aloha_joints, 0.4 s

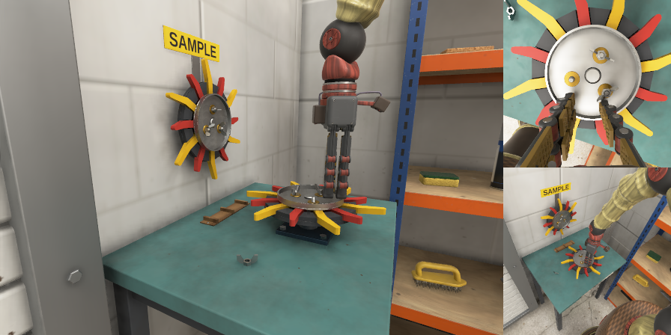R joints 23 15 40 97 0 27 -41, 490 -193 107, 0 0 -100, 31 -95 0, 35. Torso joints 317. Base. Camera 430 372 260, 39 -90 -21, -92 -40 0
[0.399, 0.269, 0.702, 1.697, 0.003, 0.466, -0.714, 0.27, 0.317, 0.000, 0.000, 0.000]

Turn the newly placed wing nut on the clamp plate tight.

[0.382, 0.277, 0.679, 1.672, 0.007, 0.511, -0.701, 0.26, 0.317, 0.000, 0.000, 0.000]
